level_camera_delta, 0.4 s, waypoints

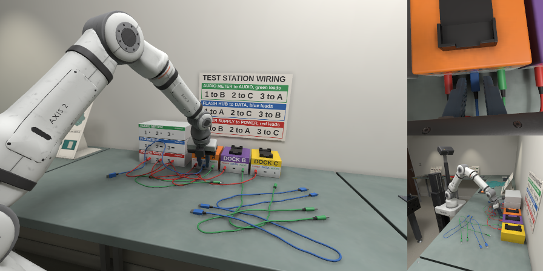R 11 289 832, 9 89 44, 97 1 -23, 22. Base. Camera 324, 1 20 98, 100 -4 0

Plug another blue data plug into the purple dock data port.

R499450441500475500503 B500500500
